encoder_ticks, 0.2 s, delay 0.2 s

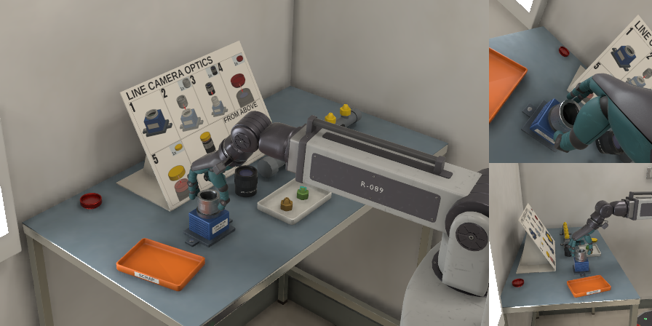R joints 1 93 8 -6 -56 10, 648 -9 92, 0 0 -100, 99 -16 0, 62, tips 15 9 122, 24 86 123, 6 86 123, -8 32 78, -18 32 70. Torso joints 618. Camera -174 1270 1079, 43 -75 -51, -87 -50 1
2056,3104,8,1978,1406,2161,62,15,9,122,24,86,123,6,86,123,-8,32,78,-18,32,70,618

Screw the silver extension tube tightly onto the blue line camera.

2102,3102,14,2159,1403,1865,63,15,8,122,24,86,123,6,86,123,-8,32,77,-18,32,71,618
